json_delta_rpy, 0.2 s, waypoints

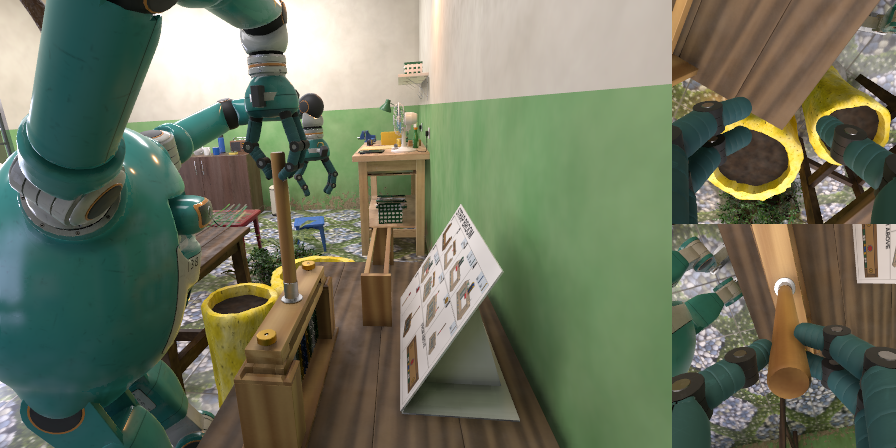R 329 -159 415, 0 -1 -100, 84 -54 1, 13, tips 0 -15 144, 12 15 146, -12 15 146. L 465 304 285, 0 -1 -100, -99 -16 0, 45, tips 0 32 145, 12 -30 147, -12 -31 147. Base. Camera 290 -819 504, 19 94 -28, 98 -21 -6

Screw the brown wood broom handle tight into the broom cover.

{"right": {"position": {"x": 0.9, "y": 0.4, "z": 1.0}, "rotation": {"roll": 0.0, "pitch": 0.0, "yaw": -14.5}, "grip": 0.00, "thumb": {"thumb_x": 0.0, "thumb_y": 22.8, "thumb_z": -11.8}, "index": {"index_x": 0.0, "index_y": -17.9, "index_z": -7.8}, "middle": {"middle_x": 0.0, "middle_y": -18.8, "middle_z": -7.9}}, "left": {"position": {"x": -0.3, "y": 0.0, "z": -1.4}, "rotation": {"roll": 0.0, "pitch": 0.1, "yaw": 0.0}, "thumb": {"thumb_x": 0.0, "thumb_y": 0.4, "thumb_z": -0.1}, "index": {"index_x": 0.0, "index_y": -0.7, "index_z": -0.1}, "middle": {"middle_x": 0.0, "middle_y": -0.1, "middle_z": 0.0}}}
